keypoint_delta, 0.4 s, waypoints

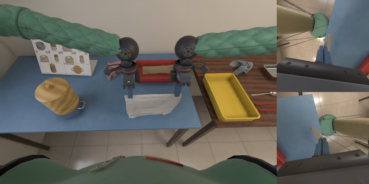R 181 480 322, 0 94 -34, 4 -34 -94, 2. L -38 480 312, 2 94 -34, -3 34 94, 2. Base. Head 0 55. Camera 755, 0 82 57, 100 0 0

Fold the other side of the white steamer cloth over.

R500500500502499496502502505 L500500500498499496498502505 B500500500
